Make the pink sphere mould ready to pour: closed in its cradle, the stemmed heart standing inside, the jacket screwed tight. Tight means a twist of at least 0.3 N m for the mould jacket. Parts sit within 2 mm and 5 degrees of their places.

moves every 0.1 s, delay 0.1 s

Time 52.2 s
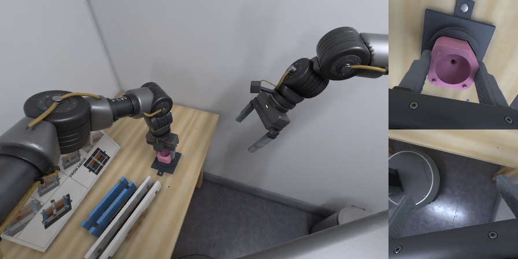C548 R537607341450587493486500599110e627538320 L469658356499600501595501469056e432564314 E486549

hold
L500500499
L500501499499500500500
L500501500
L500502500
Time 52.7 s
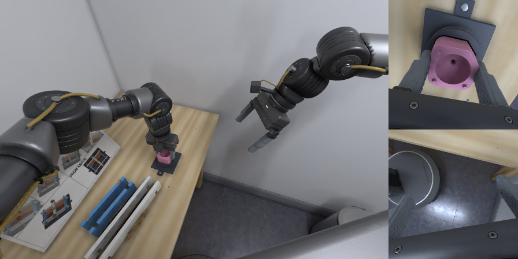C548 R537607341450587493486500599110e627538319 L469658355499600500595501469056e432564314 E486549

L500502500
L500502500
L500502500
L501503500
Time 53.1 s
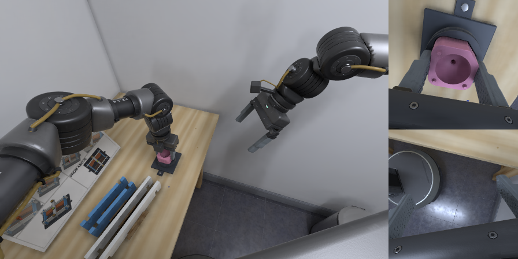C548 R537607341450587493486500599110e627538320 L469659355499600500595500469056e433565314 E486549

hold
L501502500
L500502500
L500503500
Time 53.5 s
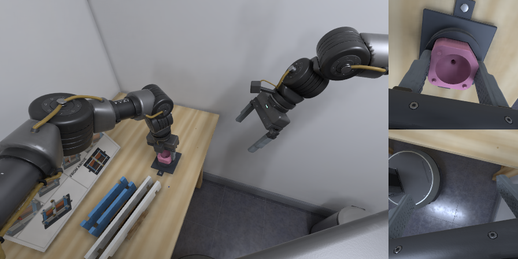C548 R537607341450587493486500599110e627538320 L470660356499600500595501469056e434566314 E486549

L500503500
L500502500
L500502500
L500503500
